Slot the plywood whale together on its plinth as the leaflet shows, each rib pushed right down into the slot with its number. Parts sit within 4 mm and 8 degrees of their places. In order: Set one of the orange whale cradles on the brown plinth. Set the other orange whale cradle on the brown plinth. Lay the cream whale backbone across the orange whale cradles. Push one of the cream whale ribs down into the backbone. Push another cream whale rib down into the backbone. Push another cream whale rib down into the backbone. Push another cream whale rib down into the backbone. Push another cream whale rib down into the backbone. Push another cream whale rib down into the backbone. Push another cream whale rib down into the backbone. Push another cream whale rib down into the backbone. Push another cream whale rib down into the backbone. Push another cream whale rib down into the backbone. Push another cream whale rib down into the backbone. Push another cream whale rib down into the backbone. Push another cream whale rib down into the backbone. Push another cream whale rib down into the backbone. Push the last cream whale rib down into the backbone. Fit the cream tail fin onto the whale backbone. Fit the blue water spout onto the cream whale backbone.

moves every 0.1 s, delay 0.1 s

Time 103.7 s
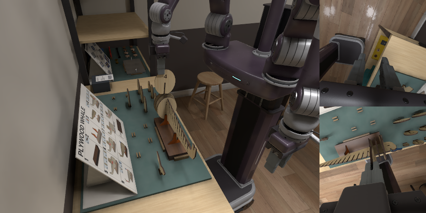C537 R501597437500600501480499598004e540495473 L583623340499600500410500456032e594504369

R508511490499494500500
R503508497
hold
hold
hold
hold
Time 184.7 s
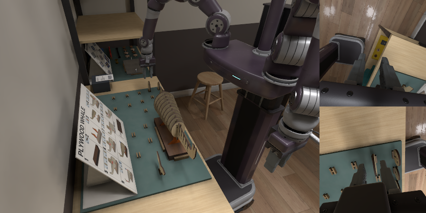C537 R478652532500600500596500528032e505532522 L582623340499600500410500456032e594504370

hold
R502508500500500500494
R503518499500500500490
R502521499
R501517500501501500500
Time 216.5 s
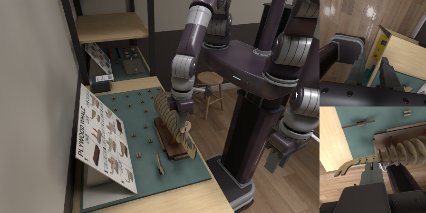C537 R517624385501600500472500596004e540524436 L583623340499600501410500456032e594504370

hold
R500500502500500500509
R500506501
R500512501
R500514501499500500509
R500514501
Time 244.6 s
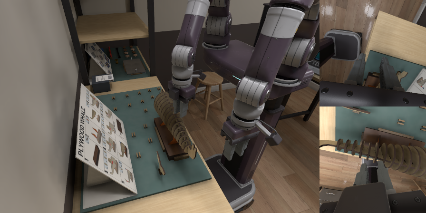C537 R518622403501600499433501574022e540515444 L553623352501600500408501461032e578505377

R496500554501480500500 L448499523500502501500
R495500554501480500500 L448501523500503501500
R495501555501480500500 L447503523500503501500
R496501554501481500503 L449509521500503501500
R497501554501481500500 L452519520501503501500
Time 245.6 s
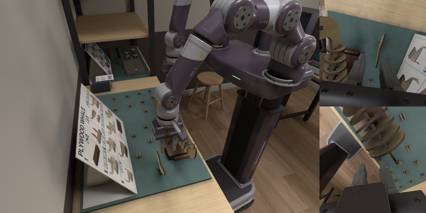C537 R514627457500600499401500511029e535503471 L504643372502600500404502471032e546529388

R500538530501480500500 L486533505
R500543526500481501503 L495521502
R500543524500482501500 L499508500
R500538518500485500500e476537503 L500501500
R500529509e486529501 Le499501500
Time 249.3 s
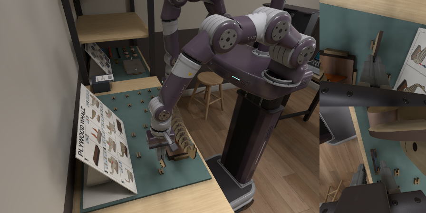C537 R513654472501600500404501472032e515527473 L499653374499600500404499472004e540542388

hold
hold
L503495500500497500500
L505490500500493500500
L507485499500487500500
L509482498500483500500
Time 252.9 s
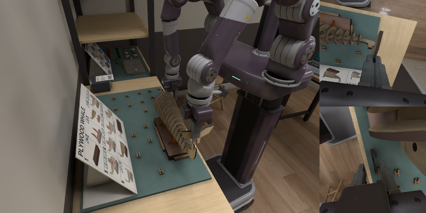C537 R513654472501600500404501472032e515527473 L527616364500600500527500404004e566506387

L500515500
L500514501
L501514501500500501509
L501515501
L502514500
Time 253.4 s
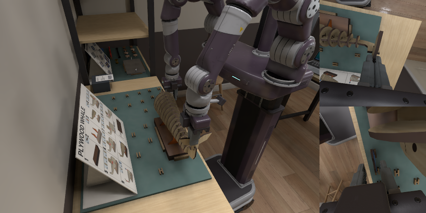C537 R513654472501600500404501472032e515527473 L526624364500600500527500404005e563510385

L501511500
L501506501
hold
hold
hold
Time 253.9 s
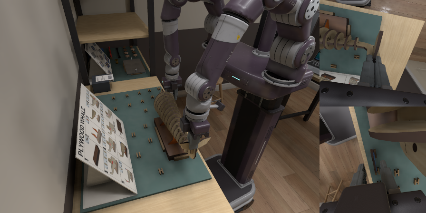C537 R513654472501600500404501472032e515527473 L526628364500600500527500404005e561514384

R500509500500500500494
R499519500500500501490
R499522500
R499519500
R500511500
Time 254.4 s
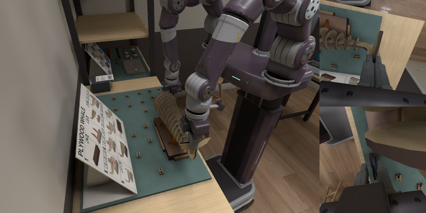C537 R513662472500600500404500472022e513534472 L526628364500600500527500404005e561514384

hold
hold
R501499500500500500478
hold
hold
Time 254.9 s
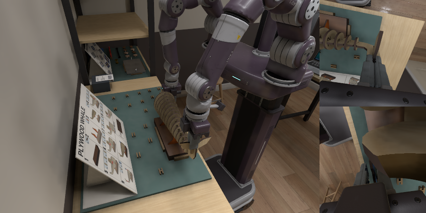C537 R513664472500600500404500472007e512537471 L527628364500600500527500404005e561513384

R500499501 L501499500
hold
hold
hold
R500494501
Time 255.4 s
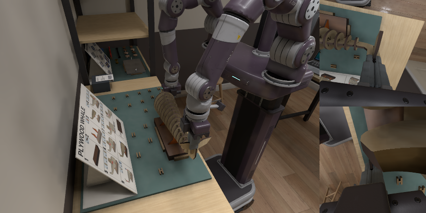C537 R513664472500600500404500472004e512537472 L527628364500600500527500404005e561513384

R500488501
R500481500
R501476499
R501475500
R501479501
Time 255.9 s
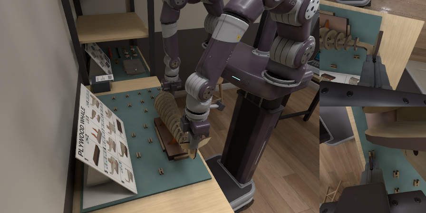C537 R513655472500600500404500472004e514530473 L527628364500600500527500404005e561513384

R501487501
hold
hold
hold
L501500501500500500515
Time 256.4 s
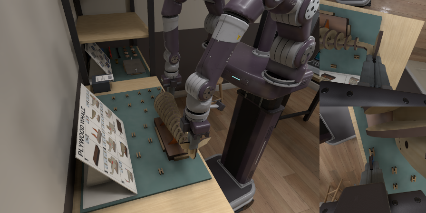C537 R512651472500600500404500472004e517524474 L526628364500600500527500404005e561513384

L501500501500500500513
hold
L501499500
R501496501 L501495500
R500489501 L501488500
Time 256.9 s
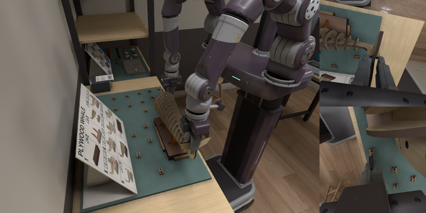C537 R512651472500600500404500472004e517524474 L527628364500600500527500404018e561514384

R500485501500496500500 L501481500
R501486500500491500500 L501474501
R500485499500486500500e502486500 L502471501500500500506e506491504
R500482499500483500500e502484499 L505469500e514483507
R499481498500482500500 L514471498500500500511
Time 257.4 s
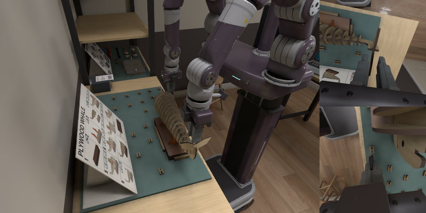C537 R512643472500600500409500458004e519518475 L527617364500600500527500404024e565507386

R499482498500481500500 L527477496
R498482497500481500500 L536482495500500499506
R498482495500482500500 L540485494
R497482494500481500500 L536489494500500500503
R497482494500481500500 L527492496
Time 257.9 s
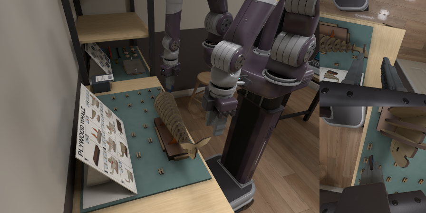C537 R511634470500600500429500429004e523509476 L542606362500600500527500404040e578498389

R497482495500482500500 L516495499
R497482495500482500500 L507498500
R497483495500481500500
R497483495500481500500
R497483494500482500500
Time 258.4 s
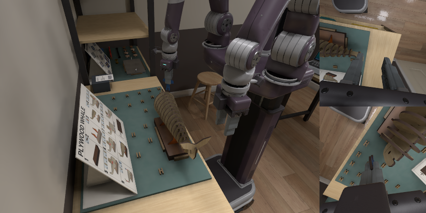C537 R509624467499600500458500409004e529502477 L548604361500600500527500404040e583495390

R497482494500482500500
R497483494500481500500
R496484494500481499500
R494485493500482500500
R494487491500482500500
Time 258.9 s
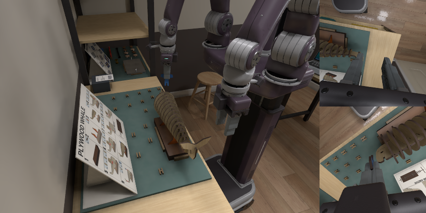C537 R506615463500600500492500400004e534497478 L548604361500600500527500404040e583495390

R494489490500482500500
R494491490500483500500
R495494490500485500500
R496497492500488500500
R497501495499492500500
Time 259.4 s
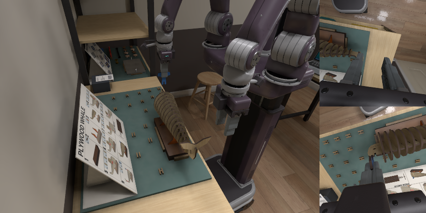C537 R503611458500600501522501403004e536495477 L548604361500600500527500404040e583495390

R498508497499496500500
R500509498
hold
R501501501
hold
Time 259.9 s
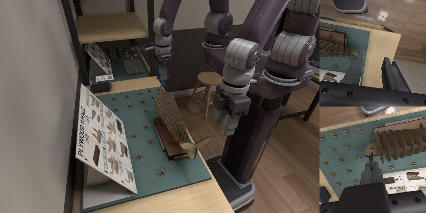C537 R502614456500600500528500404004e533497475 L548604361500600500527500404040e583495390

R501499501
hold
R501500501500500500509
R500506501
R500512501
R501514501
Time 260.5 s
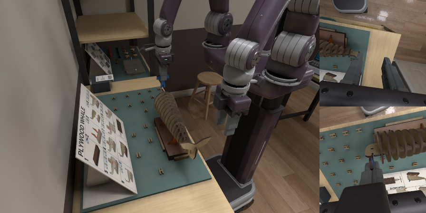C537 R502615456500600500527500404005e532498475 L548604361500600500527500404040e583495390

R501514501500500501509
R501515500
R501515500
R502514500
R501511500
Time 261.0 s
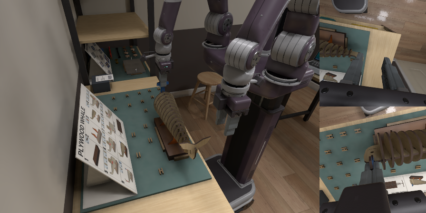C537 R502623456499600500527500404005e528503472 L548604361500600500527500404040e583495390

R500505501
R500501501
hold
hold
R501499501500500500515
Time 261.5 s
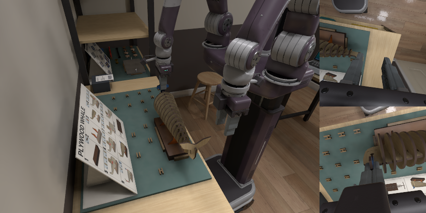C537 R502627456499600500527500404005e526505471 L548604361500600500527500404040e583495390

R501499501500500499513
hold
hold
R501496500
R501489500
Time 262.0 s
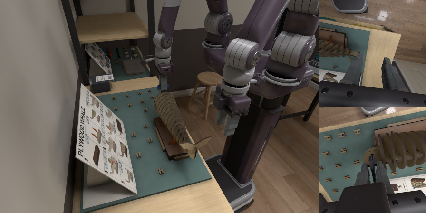C537 R502626456500600500527500404018e526505471 L548604361500600500527500404040e583495390

R500482500
R501477501
R501475502500503500504
R500476503500507500500
R499478508500512500506
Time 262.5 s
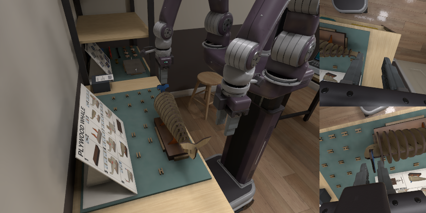C537 R502616456500600500525500403022e531499474 L548604361500600500527500404040e583495390

R497482516500515500500
R495487524500516500505
R494492530500516500500
R494494532501516500505
R493495531501515500500
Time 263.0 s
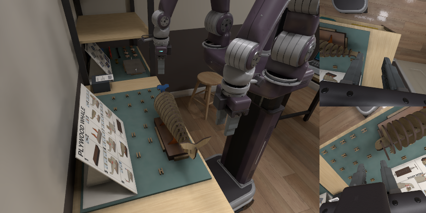C537 R499609467499600499497499400038e536494482 L548604361500600500527500404040e583495390

R494496526501512500500
R497498521501509500500
R499499513501506500500
R500499506
R501499502500500500505
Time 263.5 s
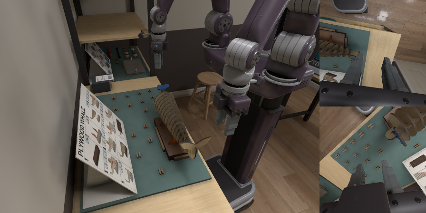C537 R497607477500600500479500402038e535493488 L548604361500600500527500404040e583495390

hold
hold
R501499500500500500497
hold
hold
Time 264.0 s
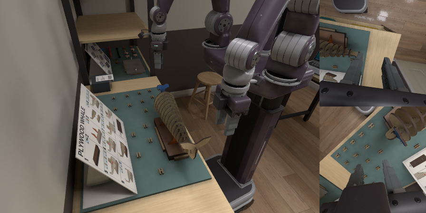C537 R497607477500600500479500402040e535493488 L548604361500600500527500404040e583495390

hold
hold
hold
hold
hold
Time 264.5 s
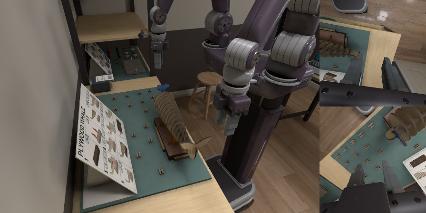C537 R497607477500600500479500402040e535493488 L548604361500600500527500404040e583495390

hold
hold
hold
hold
hold
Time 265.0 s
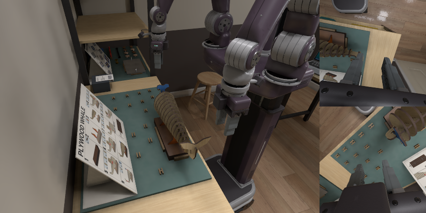C537 R497607477500600500479500402040e535493488 L548604361500600500527500404040e583495390

done
